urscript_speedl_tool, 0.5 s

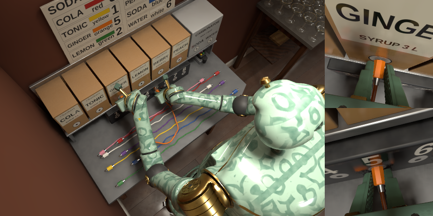R 6 1153 636, -38 78 50, 79 0 61, 18. L -161 1035 537, -39 77 50, 79 1 61, 17. Base. Camera 1212, 2 90 43, 100 -2 0

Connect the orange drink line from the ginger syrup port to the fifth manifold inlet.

speedl(in_tool([-0.013, -0.001, -0.008, 0.00, 0.00, 0.00]), a=5) # right
rq_move(255) # right
speedl(in_tool([-0.011, 0.001, -0.006, 0.00, 0.00, 0.00]), a=5) # left
rq_move(255) # left
set_base([0.001, 0.000, -0.001])
